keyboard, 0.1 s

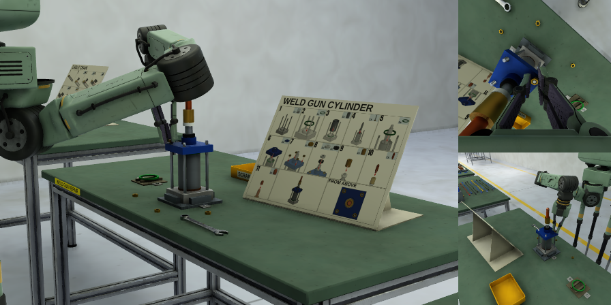R -154 234 1661, 15 99 -2, -93 14 34, 13. Base. Camera 408, 0 17 99, 100 0 0

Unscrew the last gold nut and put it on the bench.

> k1 q6 z10
